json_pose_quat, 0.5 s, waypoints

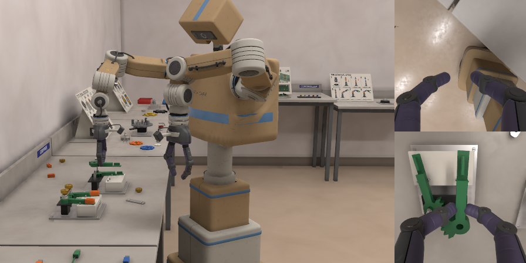R 432 -153 116, 0 0 -100, 50 87 0, 8, tips 0 -12 145, 0 12 145. L 350 341 190, -1 0 -100, 27 -96 0, 27, tips 0 22 146, 0 -22 146. Base. Camera 982 1628 602, -47 -86 -20, -88 47 1
{"right": {"position": [0.432, -0.153, 0.116], "rotation": [0.001, 0.257, 0.966, 0.000], "gripper": 0.008, "thumb": [0.000, -0.012, 0.145], "index": [0.000, 0.012, 0.145]}, "left": {"position": [0.350, 0.341, 0.190], "rotation": [0.000, 0.991, 0.134, -0.003], "gripper": 0.027, "thumb": [0.000, 0.022, 0.146], "index": [0.000, -0.022, 0.146]}, "base": [0.000, 0.000, 0.000]}

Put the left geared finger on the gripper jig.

{"right": {"position": [0.432, -0.154, 0.105], "rotation": [0.000, 0.319, 0.948, 0.002], "gripper": 0.000, "thumb": [0.000, 0.009, 0.134], "index": [0.000, -0.018, 0.127]}, "left": {"gripper": 0.028, "thumb": [0.000, 0.023, 0.146]}}
